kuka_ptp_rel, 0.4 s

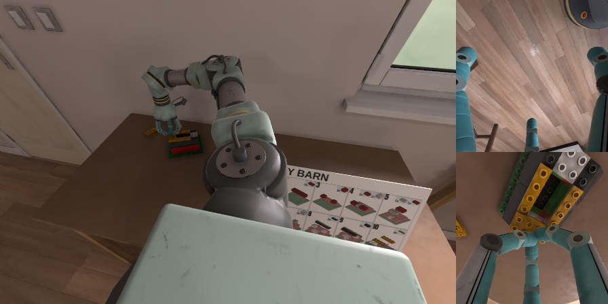R joints 76 77 -90 69 -115 90 31, 415 -633 859, 0 0 -100, -41 91 0, 0, tips 0 -1 139, 10 5 142, -10 5 142. L joints 110 39 66 113 -70 -115 -28, 51 607 1086, 0 0 -100, 0 -100 0, 142, tips 0 82 147, 71 -41 147, -71 -41 147. Torso joints 368. Base. Head -78 47. Camera 41 -78 1402, 14 -66 -73, -98 -21 0

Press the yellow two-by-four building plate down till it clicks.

R: PTP_REL {A1 -1.90, A2 -0.59, A3 0.07, A4 -0.78, A5 1.22, A6 -2.32, A7 0.65}
R: GRIP(0.0)
R: SET_thumb({thumb_x 0.0, thumb_y -6.1, thumb_z 6.6})
R: SET_index({index_x 1.0, index_y 0.3, index_z 4.6})
R: SET_middle({middle_x 0.2, middle_y 0.1, middle_z 4.5})
